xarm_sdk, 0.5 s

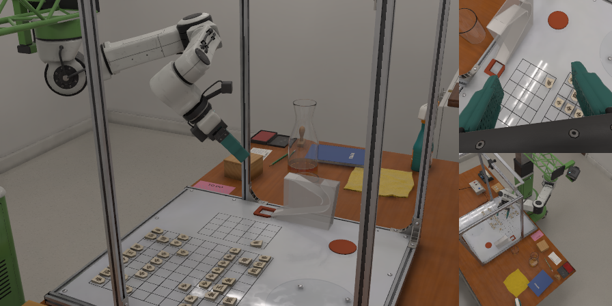R 294 -536 995, 36 -55 -75, -77 -63 9, 82. Camera -813 -1090 1497, 82 43 -38, 45 -89 -2
arm.set_servo_cartesian([293.5, -536.4, 995.5, 172.9, -40.8, -45.8])
arm.set_gripper_position(741)

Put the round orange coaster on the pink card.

arm.set_servo_cartesian([265.6, -635.7, 928.1, 175.9, -39.8, -52.7])
